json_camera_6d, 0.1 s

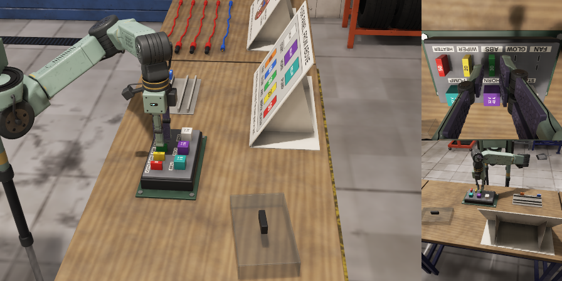R -127 -11 1381, 2 82 57, 10 -57 81, 22. Base. Camera 1757, -2 -82 -58
{"arm": {"position": [-0.127, -0.011, 1.381], "rotation": [-0.995, -0.041, 0.096, 0.102, -0.573, 0.813], "gripper": 0.022}, "base": [0.000, 0.000, 0.000]}

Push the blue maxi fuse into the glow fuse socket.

{"arm": {"position": [-0.127, -0.015, 1.378], "rotation": [-0.994, -0.041, 0.097, 0.103, -0.573, 0.813], "gripper": 0.022}, "base": [0.000, 0.000, 0.000]}
